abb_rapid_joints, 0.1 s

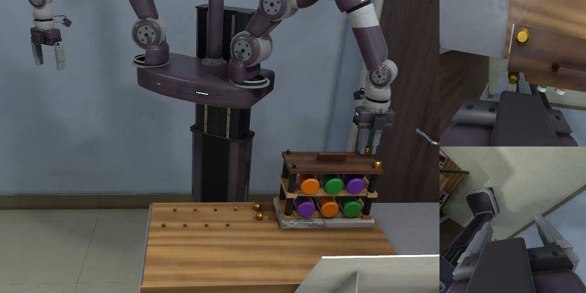R joints 65 16 13 109 0 42 -65, 213 -512 317, 0 0 -100, 0 -100 0, 94. L joints 86 29 23 97 -1 30 -55, 87 580 213, -1 0 -100, 51 -86 0, 21. Torso joints 882. Base. Camera 1273 692 752, -80 -40 -44, -46 89 4
T_ROB_R: MoveAbsJ [64.7,16.2,13.0,109.1,0.0,41.8,-64.7], vmax, fine, tool0;
T_ROB_R: g_MoveTo 94.0;
T_ROB_L: MoveAbsJ [85.9,29.4,23.0,97.3,-0.7,30.3,-54.5], vmax, fine, tool0;
T_ROB_L: g_MoveTo 21.0;
Set_torso [881.9];
Set_base [0.0,0.0,0.0];

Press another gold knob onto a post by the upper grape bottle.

T_ROB_R: MoveAbsJ [64.7,16.1,13.0,109.2,0.0,41.8,-64.6], vmax, fine, tool0;
T_ROB_L: MoveAbsJ [85.8,29.8,23.2,97.2,-0.8,29.8,-54.4], vmax, fine, tool0;
T_ROB_L: g_MoveTo 0.0;
